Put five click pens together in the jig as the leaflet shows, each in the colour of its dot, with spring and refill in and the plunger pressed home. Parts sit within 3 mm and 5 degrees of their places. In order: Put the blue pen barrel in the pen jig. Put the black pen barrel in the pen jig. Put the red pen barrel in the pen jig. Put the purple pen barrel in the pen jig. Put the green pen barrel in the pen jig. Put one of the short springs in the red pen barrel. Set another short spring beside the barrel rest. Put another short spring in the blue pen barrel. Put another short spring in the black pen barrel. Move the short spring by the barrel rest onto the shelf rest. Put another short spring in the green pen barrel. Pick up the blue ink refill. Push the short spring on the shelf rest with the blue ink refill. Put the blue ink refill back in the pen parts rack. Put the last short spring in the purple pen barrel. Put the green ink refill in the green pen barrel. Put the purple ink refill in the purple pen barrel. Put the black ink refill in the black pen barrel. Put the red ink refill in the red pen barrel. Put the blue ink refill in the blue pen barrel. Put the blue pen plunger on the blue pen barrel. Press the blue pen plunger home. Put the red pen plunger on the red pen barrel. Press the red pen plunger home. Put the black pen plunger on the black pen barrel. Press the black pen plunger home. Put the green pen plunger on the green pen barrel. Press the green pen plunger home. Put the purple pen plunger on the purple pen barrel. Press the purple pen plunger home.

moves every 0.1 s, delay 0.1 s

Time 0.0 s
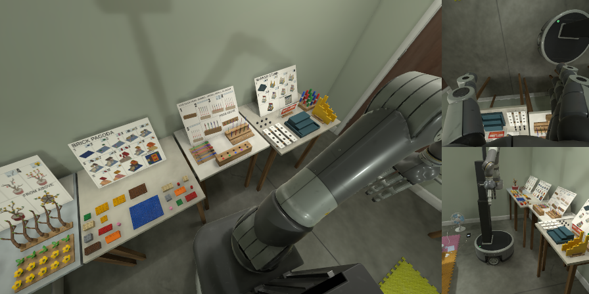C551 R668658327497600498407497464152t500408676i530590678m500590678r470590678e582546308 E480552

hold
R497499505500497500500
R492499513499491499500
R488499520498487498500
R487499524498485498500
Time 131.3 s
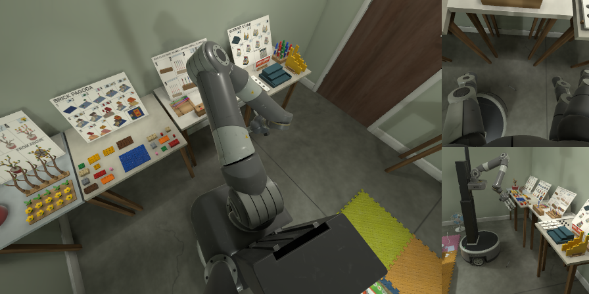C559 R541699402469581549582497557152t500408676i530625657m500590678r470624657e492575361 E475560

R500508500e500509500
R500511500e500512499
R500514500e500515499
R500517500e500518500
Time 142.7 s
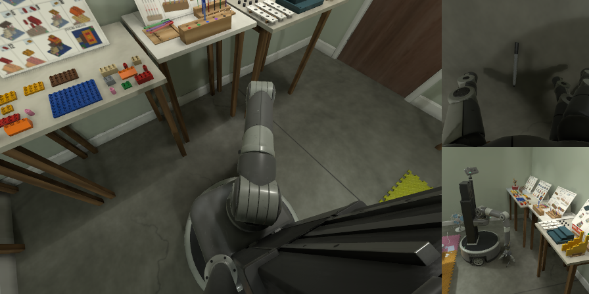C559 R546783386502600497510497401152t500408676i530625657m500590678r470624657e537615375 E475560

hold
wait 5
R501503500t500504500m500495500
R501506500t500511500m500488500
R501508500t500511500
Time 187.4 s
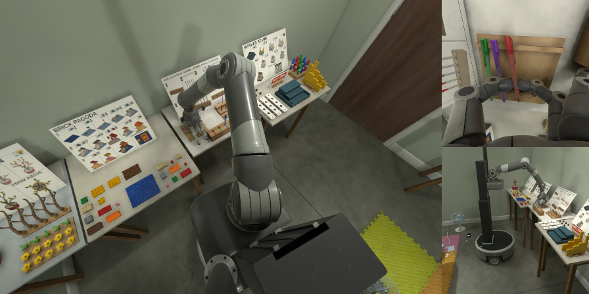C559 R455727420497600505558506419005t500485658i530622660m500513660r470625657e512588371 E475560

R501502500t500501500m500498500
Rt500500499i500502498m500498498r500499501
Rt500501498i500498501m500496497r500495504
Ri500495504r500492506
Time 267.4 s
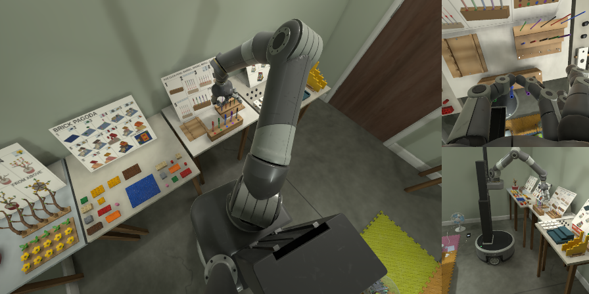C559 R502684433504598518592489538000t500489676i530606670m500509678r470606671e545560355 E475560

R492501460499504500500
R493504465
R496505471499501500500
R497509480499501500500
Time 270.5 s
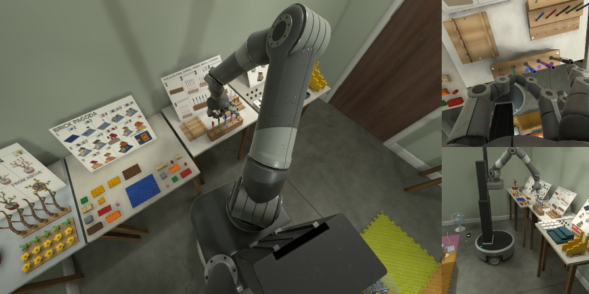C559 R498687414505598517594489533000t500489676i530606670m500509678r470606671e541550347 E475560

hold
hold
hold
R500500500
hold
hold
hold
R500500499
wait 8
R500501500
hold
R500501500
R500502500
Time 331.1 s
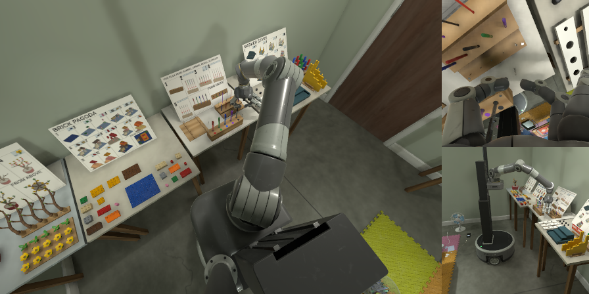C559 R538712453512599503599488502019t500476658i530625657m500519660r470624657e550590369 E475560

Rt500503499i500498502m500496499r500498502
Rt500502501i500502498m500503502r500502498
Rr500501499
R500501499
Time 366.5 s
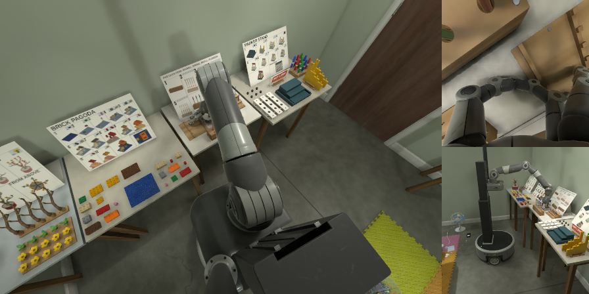C559 R478727430486598483401486500000t500487658i530615665m500508661r470614666e494593369 E475560

Ri500493504r500499501
Ri500495503
R501499499i500494503
R501497499i500494503
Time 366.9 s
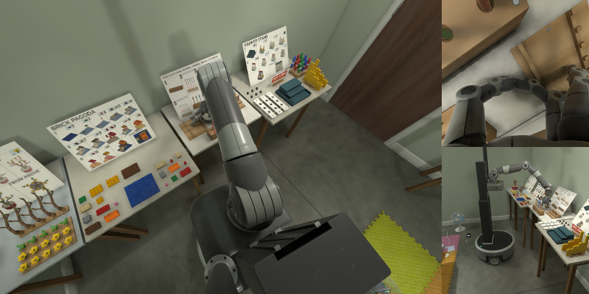C559 R478727430485597484401485500000t500488658i530606671m500508661r470612667e495593369 E475560

R501494500r500498501
R500492500t500502498i500499500m500495497r500499500
R500491500t500502499i500504498r500502498
R500491499i500507496r500501499
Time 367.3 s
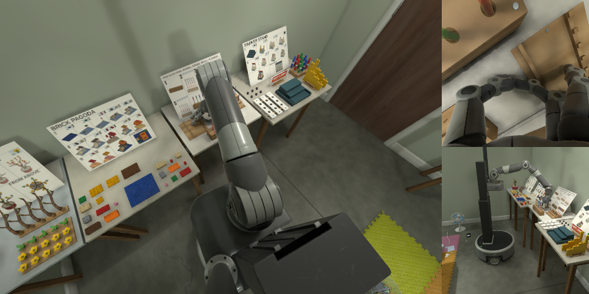C559 R478724430486598483401485500000t500487658i530600673m500508661r470610669e495591368 E475560

R500490500i500507496m500496498r500498501
R500488500i500505497
R499486500i500504498r500499501
R499486499
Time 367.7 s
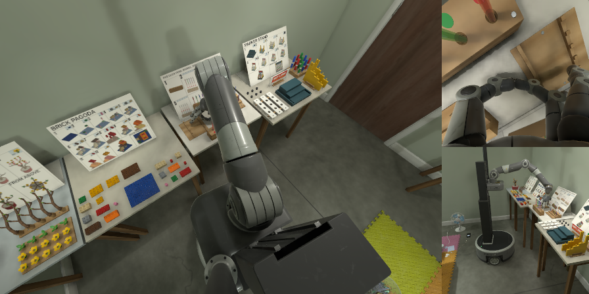C559 R478720430486598483401486501000t500487658i530607669m500508661r470610668e494588367 E475560

R500491499
R500497500r500500499
Rr500501499
Rr500500499
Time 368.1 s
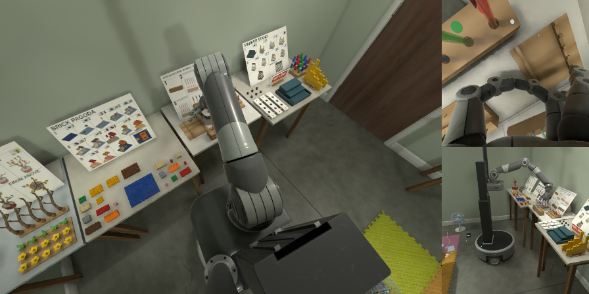C559 R478716430486598483401486500000t500487658i530610668m500508661r470610668e494585366 E475560

hold
hold
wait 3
R500487500
R500474500500499500500e504481494
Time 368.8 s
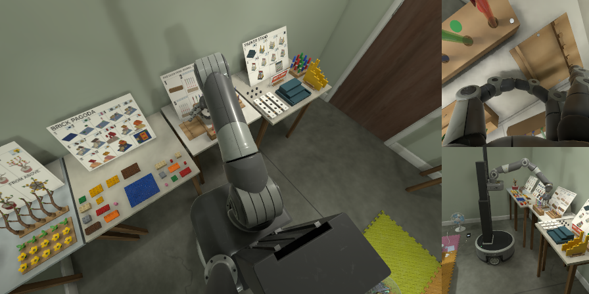C559 R478716430486598483401486501000t500487658i530610668m500508661r470610668e494585366 E475560

R500464500e505476492
R501461500500500500500e503477490
R500459502500505500500e502477489
R500459502499509499500e503478489
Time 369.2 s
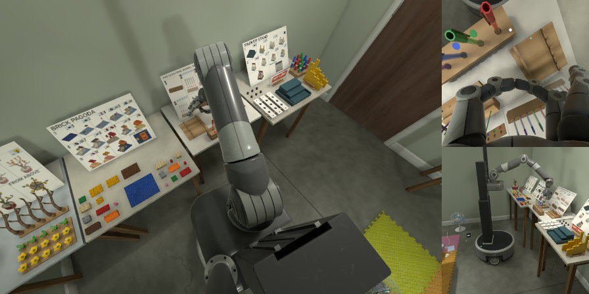C559 R478700430486598484401485501000t500487658i530610668m500508661r470610668e495575362 E475560

R502461501498512499500m500495497r500500501
R503466501498515500500i500498501r500498502
R503474501498516500500i500496502m500494497r500496503
R503482500498516500500t500503498i500495503r500494503
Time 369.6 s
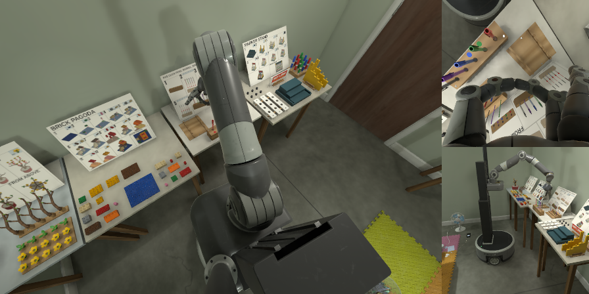C559 R478683431483598486403486521000t500487658i530609669m500508661r470609669e497565357 E475560

R504488500497516500500i500494503r500495503
R506491501497516500500i500495503m500494496r500495503
R507493501497516501500i500496502r500496502
R508493500497516501500i500497502
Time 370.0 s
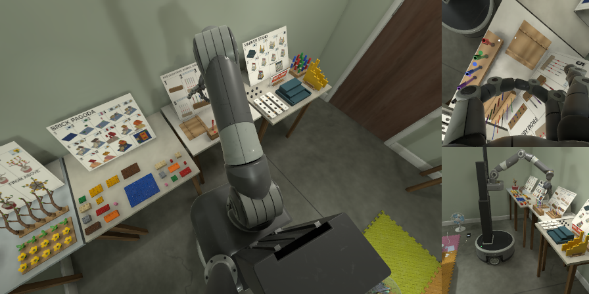C559 R480678432480597487411487545000t500487658i530603672m500508661r470603672e497562355 E475560

R510493499496516502500r500498501
R509493499496516502500
R509493499496515503500e512495500
R509493499496515503500e513495500
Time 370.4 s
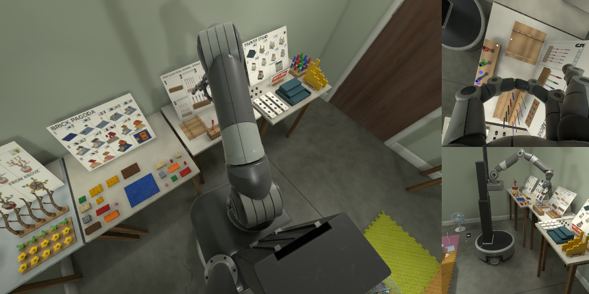C559 R484675432474596487426488566000t500487658i530600674m500507661r470601673e500561355 E475560

R511493499496515503500m500495497
R511493500496515504500i500503498r500502499
R511494500496516505500t500502499i500504497r500504498
R512495498496515505500i500506496m500496498r500506497
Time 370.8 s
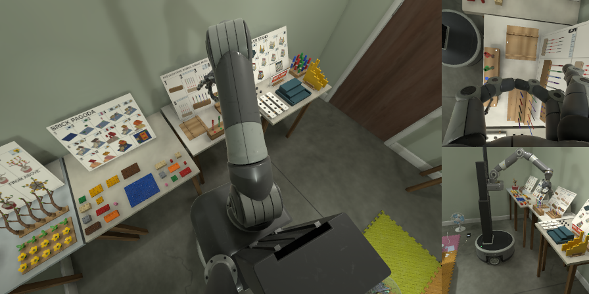C559 R488672432466593489444489582000t500487658i530601673m500508661r470601673e505558355 E475560

R513495498496515505500i500506497r500506496
R512494498496515505500i500505497r500505497
R513494498497515506500i500504498
R512495499498515507500r500503498
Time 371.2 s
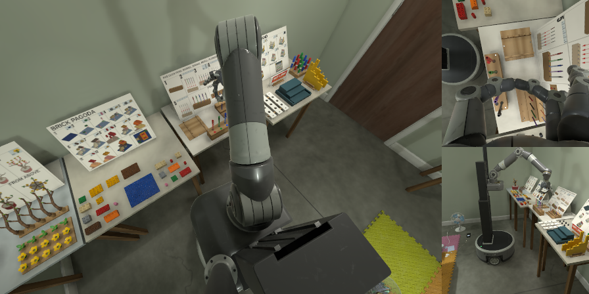C559 R493670431457590493465491593000t500487658i530608669m500508661r470608669e511556354 E475560

R512496498498515507500
R510497497498514508500
R510497496498514508500
R511498496498514508500
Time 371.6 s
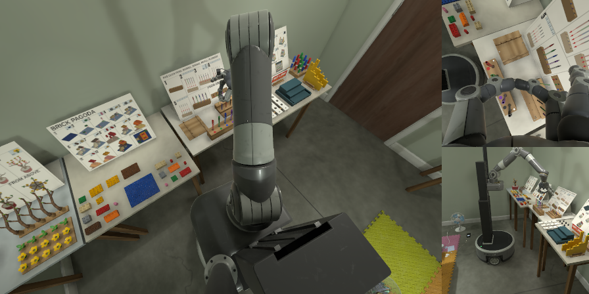C559 R498668431446584501488491599000t500487658i530610668m500508661r470610668e517553352 E475560

R511497497499514509500
R511498497500514509500
R511498497500513509500e519493494
R511497497501513510500
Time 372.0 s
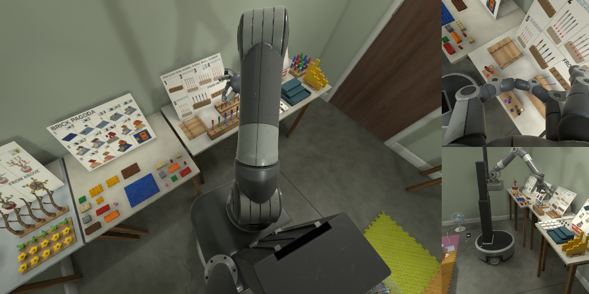C559 R503667430437577513510492599000t500487658i530610668m500508661r470610668e523550350 E475560

R511498497501514510500
R510501496501514509500
R509502496502513509500
R509502497502513510500
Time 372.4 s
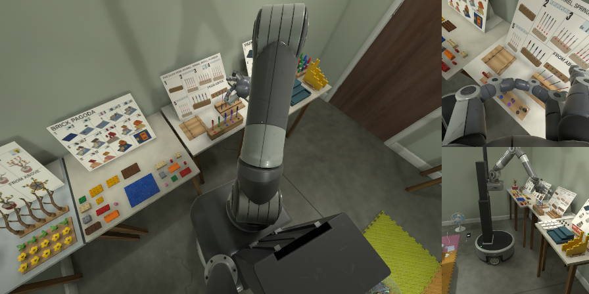C559 R507666429431567528532493595000t500487658i530610668m500507661r470610668e531548347 E475560

R508503496503513510500
R507505496504513510500
R507506497504512510500m500496497r500499501
R507507498505512510500t500503499i500498501r500498501
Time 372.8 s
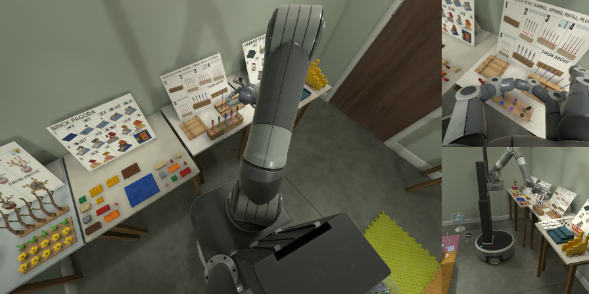C559 R511667428429555545551495586000t500487658i530610668m500507661r470610668e538548346 E475560

R506507498507511510500i500496502m500495497r500496503
R505507497507511510500t500503498i500494503m500495497r500494503
R504507498508511511500i500494503r500494504
R503507499509510511500i500495503r500495503
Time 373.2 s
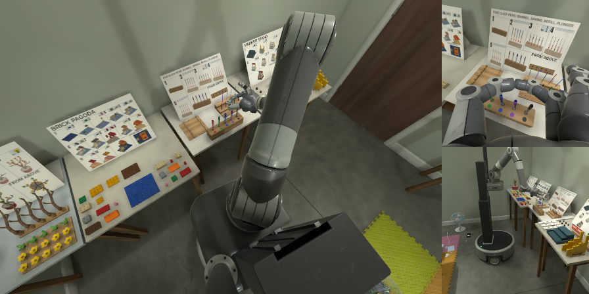C559 R514669428431539561565496576000t500488658i530605671m500507660r470605671e546551348 E475560

R503507500509510510500r500496502
R503507499510509510500i500497502
R503508499510509510500r500498501
R503510499510509510500
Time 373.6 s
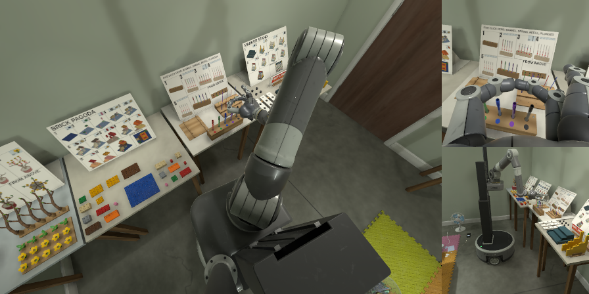C559 R516672428437519575576497565000t500488657i530601673m500507660r470600673e557561351 E475560

R503511500510508509500
R503513500509507508500
R502516499506505506500
R500519498503502503500e509529508
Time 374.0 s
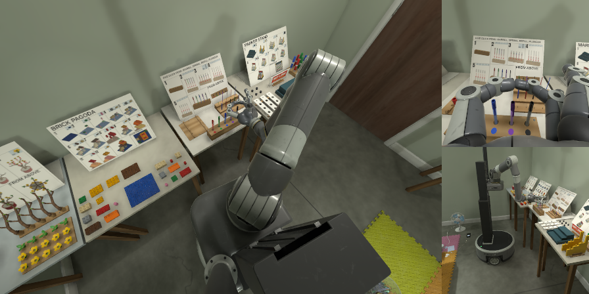C559 R517677428444502583583498556000t500488657i530600674m500507660r470600674e568577355 E475560

R499517500e503521507
R498514500e501515505
R499507500e500508503
R500502500e500502501
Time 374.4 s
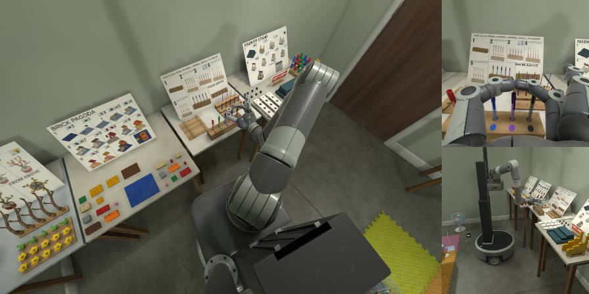C559 R517684428445499584584499555000t500488657i530600674m500507660r470600674e571587358 E475560

R500500500
hold
hold
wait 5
R500486500t500504498i500502499m500493496r500502499
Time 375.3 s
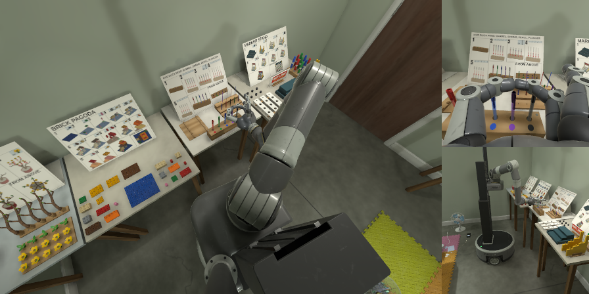C559 R517684428445499584584499555000t500488657i530600674m500507660r470600674e571587358 E475560

R500474500499501499500t500509495i500504498m500485490r500504498
R499473502494503497500t500514491i500502499m500477484r500502499
R496478504490505495500t500515490i500498501m500476482r500498501e472452490
R494483506489506493500i500495503r500495502e465453489
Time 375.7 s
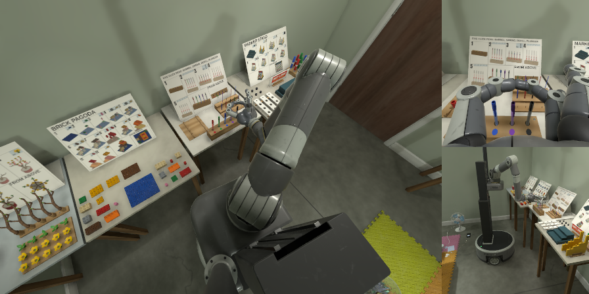C559 R517675429448506585585500552000t500489657i530603673m500506660r470603672e568576355 E475560

R494488506488506493500t500514491i500494503r500494503
R495491506488506493500i500495502r500495502
R496493506488506492500
R495496505487506492500i500498501r500498501
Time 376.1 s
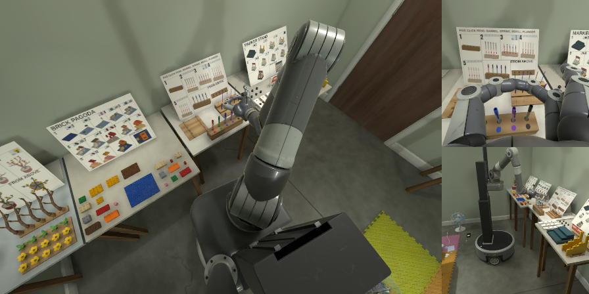C559 R515670431457526586589499545000t500489656i530596676m500506659r470596675e554557350 E475560

R495497505487506493500r500499501
R495498506487506493500
R494498508487505493500
R493498509487504493500r500499500
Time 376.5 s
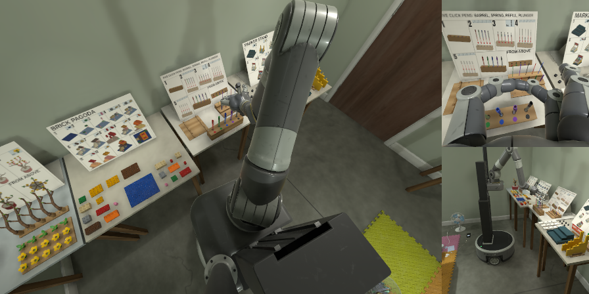C559 R513670434468546583593497537000t500489656i530595676m500506659r470595676e541546343 E475560

R493499509487504493500
R493499509486504493500
R494498509486503493500
R495498506486503493500
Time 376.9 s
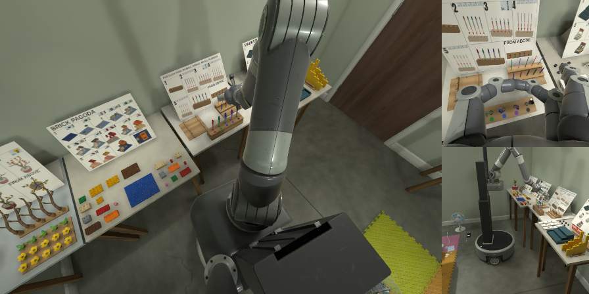C559 R511670437478565573594495533000t500489656i530595676m500506659r470594676e532540338 E475560

R497499503486502493500
R498500502486501493500
R499502502486501493500
R500503502486501494500
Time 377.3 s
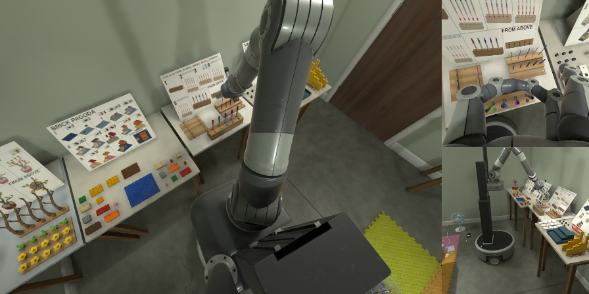C559 R509670439487580559594492532000t500489656i530595676m500506659r470594676e532538336 E475560

R499504502486501494500
R499505501486500494500e513514514
R498506501486500494500e508516517
R499506502486500494500
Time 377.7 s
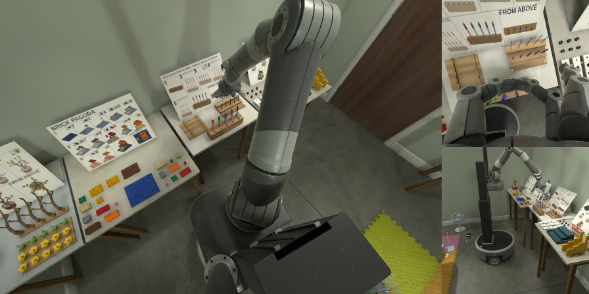C559 R509673439495591541594490533000t500489656i530595676m500506659r470594676e539542340 E475560

R498506502486500495500
R497506501487500495500
R499505502489501496500
R499504502492501496500
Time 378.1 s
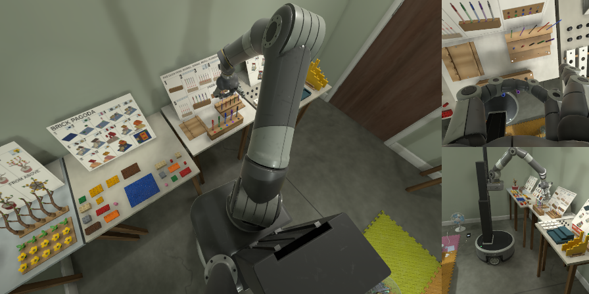C559 R509675439503598522593490535000t500489656i530595676m500506659r470594676e538550348 E475560

R499504502494500497500
R498502501496500498500
hold
hold
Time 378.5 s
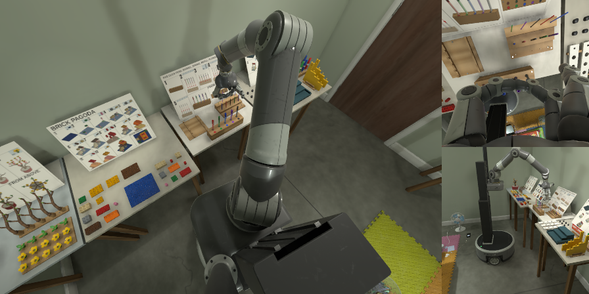C559 R508677440506599514593489535000t500489656i530595676m500506659r470594676e535554352 E475560

hold
Rt500511493m500481487
Rt500505502i500505498m500489498r500505498
Rt500478521i500515492m500518518r500514493
Rt500442525i500517490m500557524r500522488
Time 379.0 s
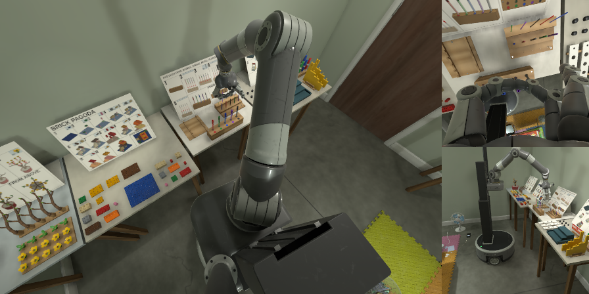C559 R508677440506599514593489535000t500488659i530597675m500506662r470597675e535554353 E475560

Rt500430517i500516490m500581513r500518489
Rt500437501i500516489m500560504r500515489
Ri500514489m500535494r500510492
Rt500481494m500514496r500510491
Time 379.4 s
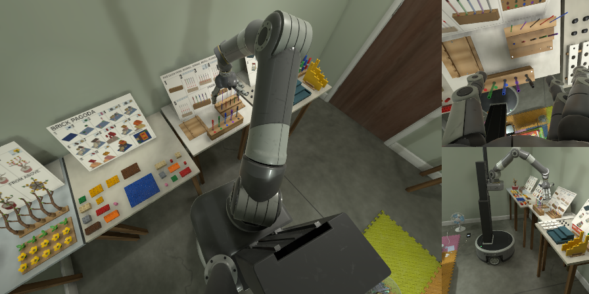C559 R508677440506599514593489535138t500419680i530618662m500581682r470617664e535554353 E475560

Rt500492497i500504496r500505496
Rt500496498r500502498
Rm500501499
Rt500499499
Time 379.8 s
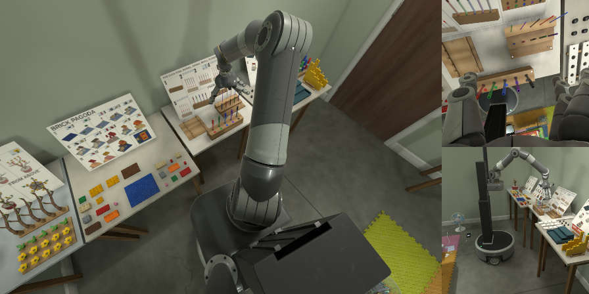C559 R508677440506599514593489535152t500408676i530624657m500590679r470624658e535554352 E475560

hold
hold
R494501510503498503500
R488502520507496506500
R484502525508495507500
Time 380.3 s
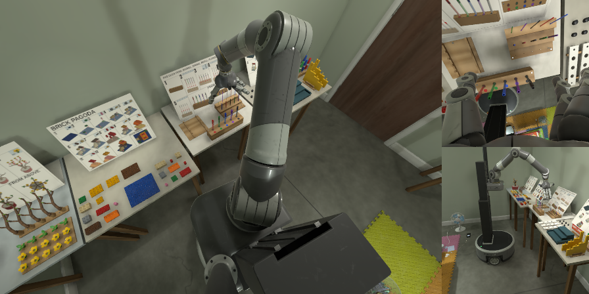C559 R507677442504599516593490536152t500408676i530624657m500590678r470624657e536555353 E475560

R481502526509495507500
R483501525509495507500e510511506
R486501522508495507500e512511506
R489501520508496506500e509510505
